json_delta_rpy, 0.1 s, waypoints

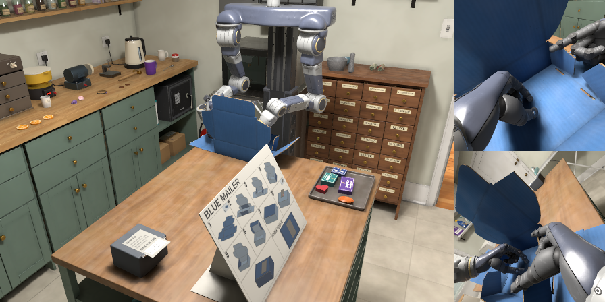R 368 -72 960, 7 99 -9, 99 -8 -9, 71, tips 16 -11 123, 16 106 124, 6 44 74, -10 40 66, -21 39 59. L 387 31 898, -11 -33 -94, -96 29 1, 5, tips 15 -33 125, 15 -62 126, 7 -44 74, -10 -40 66, -21 -39 60. Base. Camera 1812 741 1685, -78 -44 -45, -48 88 -2

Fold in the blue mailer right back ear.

{"right": {"position": {"x": 0.7, "y": -0.2, "z": -5.8}, "rotation": {"roll": -0.1, "pitch": 0.5, "yaw": 0.1}, "grip": 0.76, "thumb": {"thumb_x": -8.5, "thumb_y": -1.2, "thumb_z": -1.0}, "index": {"index_x": -3.5, "index_y": 2.6, "index_z": -1.3}, "middle": {"middle_x": 0.0, "middle_y": -0.1, "middle_z": -0.7}, "ring": {"ring_x": 0.0, "ring_y": 0.0, "ring_z": -0.7}, "little": {"little_x": 0.3, "little_y": -0.1, "little_z": -0.1}}, "left": {"position": {"x": 2.9, "y": -0.2, "z": -1.4}, "rotation": {"roll": -0.1, "pitch": -0.1, "yaw": 0.1}, "grip": 0.00, "thumb": {"thumb_x": -1.0, "thumb_y": -2.3, "thumb_z": -0.3}, "index": {"index_x": -0.1, "index_y": 4.6, "index_z": -1.1}, "middle": {"middle_x": 0.0, "middle_y": 0.2, "middle_z": -0.7}, "ring": {"ring_x": 0.0, "ring_y": 0.0, "ring_z": -0.2}, "little": {"little_x": 0.2, "little_y": 0.1, "little_z": 0.0}}}
